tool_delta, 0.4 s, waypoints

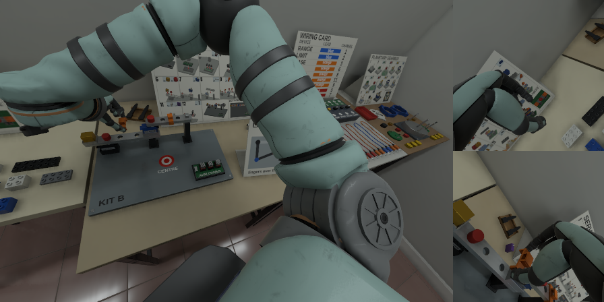R -236 324 322, 22 95 21, -28 -14 95, 19, tips 13 16 105, 12 60 105, 5 37 53. L -526 203 203, -2 100 3, 24 3 -97, 18, tips 13 -18 104, 13 -61 105, 5 -37 62. Base. Head -44 41. Camera 1258, 14 77 62, 98 -17 0

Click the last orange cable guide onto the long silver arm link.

R518499538497502493485t501512497i501489497m500500501 L500500500500500500499t500500500i500501500m500500499
